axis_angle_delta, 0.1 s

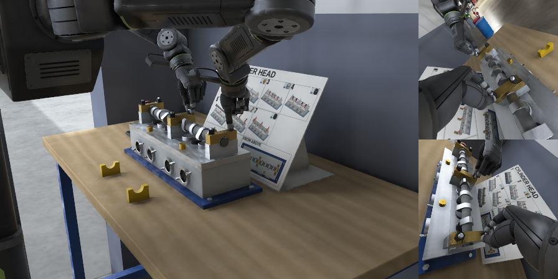R 425 -99 172, -1 0 -100, 63 78 -1, 0, tips 11 31 104, 13 50 105, 6 38 53, -8 36 47, -18 35 43. L 430 102 173, 0 0 -100, -5 100 0, 1, tips 12 -30 104, 13 -50 106, 6 -38 53, -8 -34 48, -18 -34 43. Base. Camera -124 -907 442, 50 82 -30, 85 -53 -3

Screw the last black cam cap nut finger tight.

right position: 0.1 -0.1 0.0; rotation: 0.01 -0.05 -1.00 13.8; gripper: 0.0; thumb: 0.6 2.8 -1.4; index: 0.6 -2.8 -1.5; middle: 0.0 0.0 0.0; ring: 0.0 0.0 0.0; little: 0.1 -0.1 0.0
left position: -0.1 0.0 0.0; rotation: 0.00 0.01 -1.00 5.8; gripper: 0.0; thumb: 0.3 -2.5 -1.2; index: 0.6 2.9 -1.6; middle: 0.0 0.0 0.0; ring: 0.0 0.0 0.1; little: 0.0 0.0 0.0
base: 0.0 0.0 0.0
